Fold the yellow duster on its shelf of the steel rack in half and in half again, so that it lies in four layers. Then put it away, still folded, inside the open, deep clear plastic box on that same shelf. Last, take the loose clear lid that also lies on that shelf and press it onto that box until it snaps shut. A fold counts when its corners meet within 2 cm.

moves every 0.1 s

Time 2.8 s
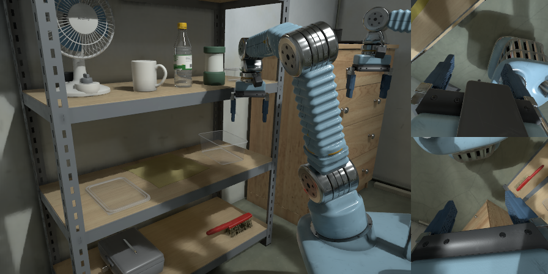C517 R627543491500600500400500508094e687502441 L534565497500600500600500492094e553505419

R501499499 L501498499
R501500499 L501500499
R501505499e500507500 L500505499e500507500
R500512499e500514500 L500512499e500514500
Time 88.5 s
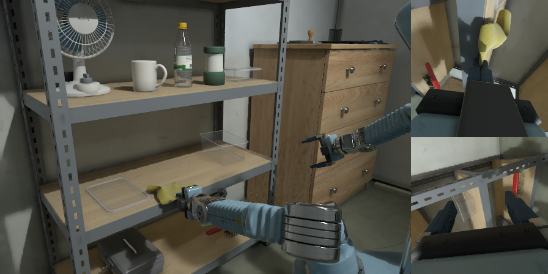C517 R602609536443547567531588464094e656540431 L477625476456528585487404525005e546581364

L501494500
L500494500
hold
hold
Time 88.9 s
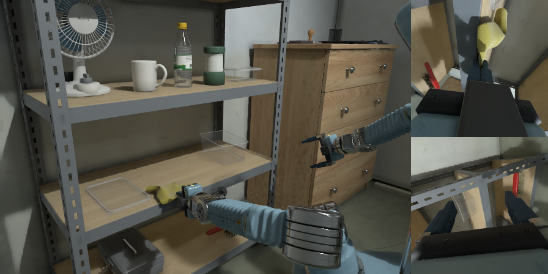C517 R602609536443547567531588464094e656540431 L477624476456528585487404525005e546583363

hold
L499484502498498499500
L497469503495496497500
L497462502493495496500
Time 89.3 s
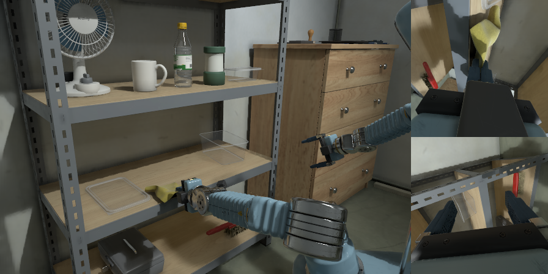C517 R602609537443547567531588464094e656540431 L476618477454532583485405528005e548579365

L499463499492495495500e504497501
L502465496489495493500e501497502
L504467492485495490500
L508470488481495487500
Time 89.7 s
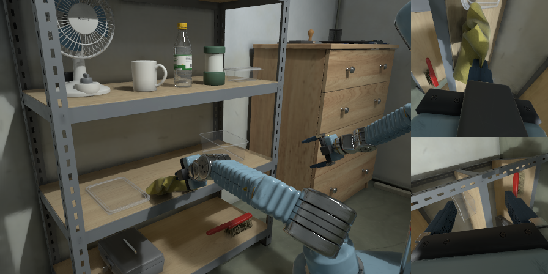C517 R602609536443547567531588464094e656540431 L476604475452549573473413541004e549576366

L511473485478495485500
L512480484477496484500
L512485484477497483500
L511490485477497482500
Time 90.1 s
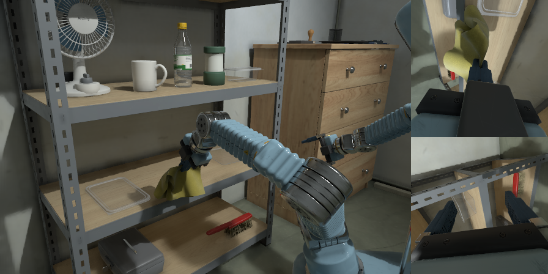C517 R602609537443547567531588464094e656540431 L481596469463578551453437562004e549565376

L511494486476497482500e490473538
L511497486476497482500e488476540
L511498486476497482500
L511498486477497482500
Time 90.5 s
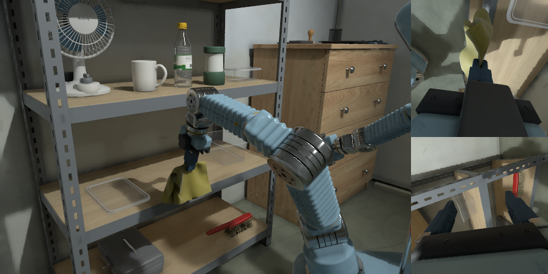C517 R602609537443547567531588464094e656540431 L486594463484597521439474575004e545555391

L510498487478497483500
L506498491485498489500
L502499496
L500499498499500499500
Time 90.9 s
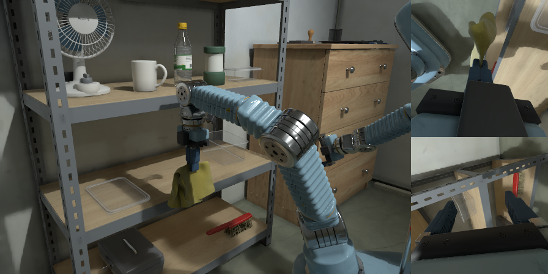C517 R602609537443547567531588464094e656540431 L488594460499600500435499576004e543550403

hold
L500499499
hold
hold
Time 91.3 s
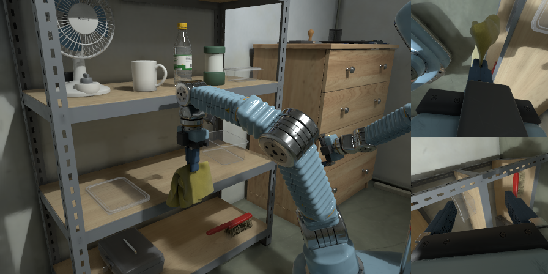C517 R602609537443547567531588464094e656540431 L488594460500600500435500576004e543550403

hold
hold
hold
hold
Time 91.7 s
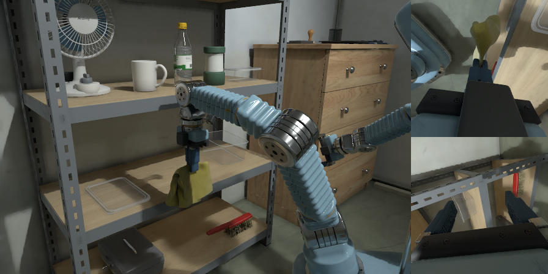C517 R602609537443547567531588464094e656540431 L488594460500600500435500576004e543550403

hold
hold
hold
hold
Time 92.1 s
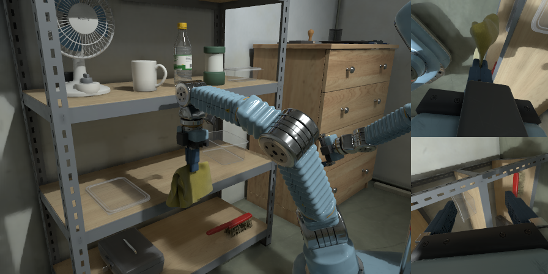C517 R602609537443547567531588464094e656540431 L488594460500600500435500576004e543550403

hold
hold
hold
hold
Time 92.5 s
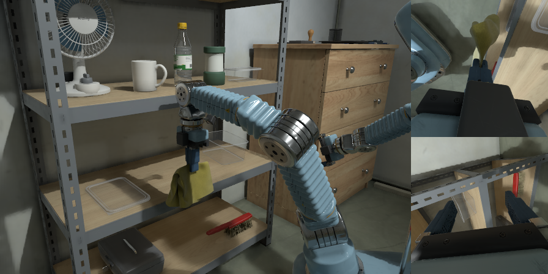C517 R602609537443547567531588464094e656540431 L488594460500600500435500576004e543550403

hold
hold
hold
hold
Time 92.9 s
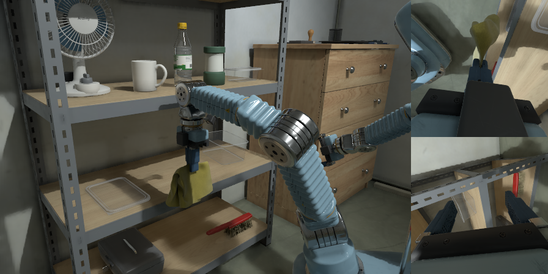C517 R602609537443547567531588464094e656540431 L488594460500600500435500576004e543550403

hold
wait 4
R479498487492495507460
R459497474484491513460
R450494468480489516460e516498519
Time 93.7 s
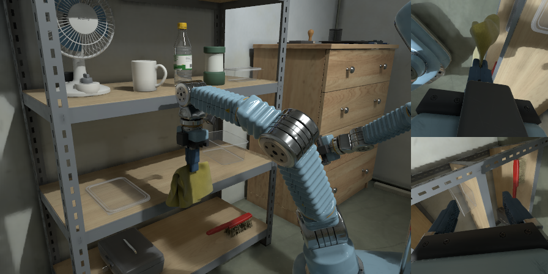C517 R593609532435549558525586456077e661539435 L488594460500600500435500576004e543550403

R449494466479488517467e502502516
R448494466478488517500e491505515
R449494466478488517500e485507515
R450494466479488516500
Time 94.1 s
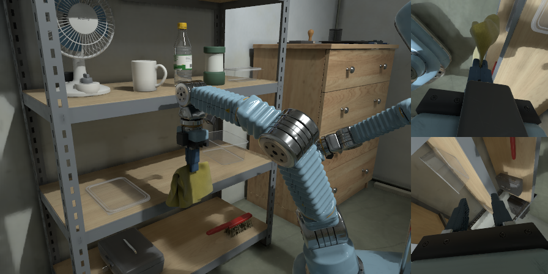C517 R572607518417545532515575435044e659541441 L488594460500600500435500576004e543550403

R452495467480488514500
R454497468481489511500
R457498469482489508500
R459501469484489504500e475513509
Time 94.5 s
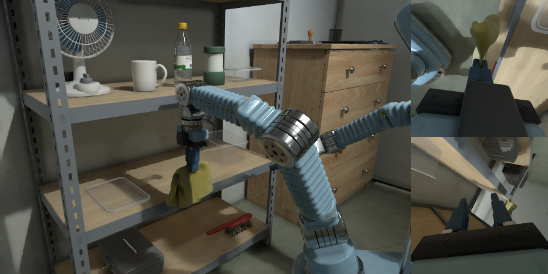C517 R553606506407536508516557419044e651545447 L488594460500600500435500576004e543550403

R461502469486489502500e474514507
R462503469487489500500e474515507
R462502470486489500500e474516509
R463502470486489500500e473518509
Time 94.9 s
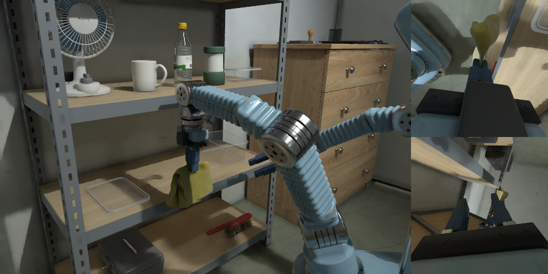C517 R537607493407535486529540413044e640550450 L488594460500600500435500576004e543550403

R463503471487489500500
R463503470487489500500
R464502471487489500500
R464501471487490500500
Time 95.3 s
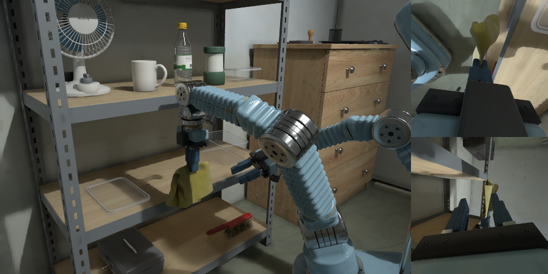C517 R521609481412531465543523413044e629559454 L488594460500600500435500576004e543550403

R466502473488490500500
R478500482492494501500
hold
hold
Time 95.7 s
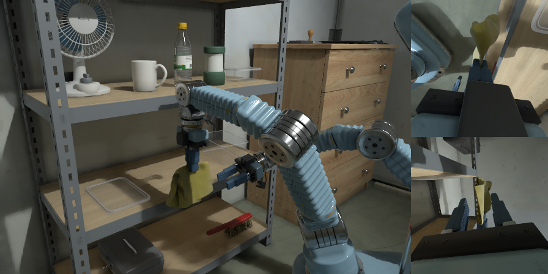C517 R512610474415526454551513415044e622567456 L488594460500600500435500576004e543550403

R501498500500500500500
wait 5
R500499500
hold
hold
